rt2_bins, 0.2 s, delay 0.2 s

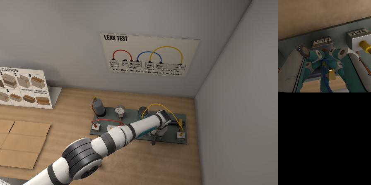R 678 -368 89, 7 5 -100, 79 61 9, 8, tips 0 -13 143, 12 -3 142, 7 9 142, -6 10 142, -12 -5 143. Base. Camera 337 -389 1069, 49 19 -85, 37 -93 0

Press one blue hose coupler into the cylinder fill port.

0 128 128 126 128 128 128 227 128 128 128 128 128 128 128 128 128 128 128 128 128 128 128 128 128 128
